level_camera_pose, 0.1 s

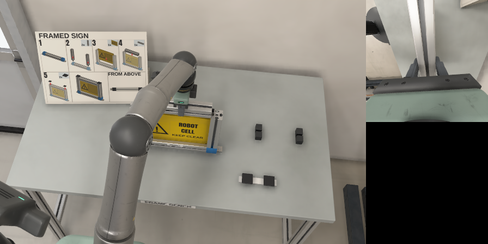R 25 1210 830, -1 100 0, 10 0 99, 40. Camera 1475, 2 84 54, 100 -2 0
R506803457499600500510500599040

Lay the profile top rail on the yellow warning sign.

R506803457499600500510500599030
